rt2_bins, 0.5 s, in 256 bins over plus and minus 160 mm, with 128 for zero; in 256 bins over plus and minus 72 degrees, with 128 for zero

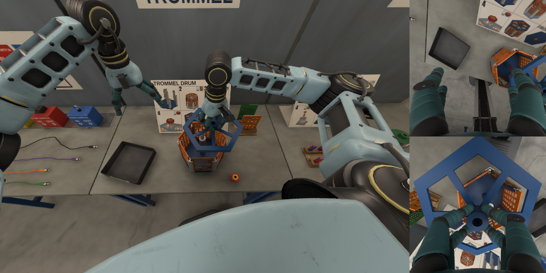R 423 -164 281, 1 0 -100, -21 98 0, 12, tips 19 -14 130, 19 14 130, -19 14 131, -19 -15 130. L 515 67 377, 0 0 -100, 0 -100 0, 112, tips 19 66 131, 19 -66 131, -19 -66 131, -19 66 131. Base. Camera 122 -24 693, 52 -18 -83, -33 -94 0

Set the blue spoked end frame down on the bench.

0 107 76 127 128 128 128 255 128 128 128 128 128 128 128 128 128 128 128 129 128 128 128 128 128 128 0 128 128 128 128 128 128 128 128 128 128 128 128 128 128 128
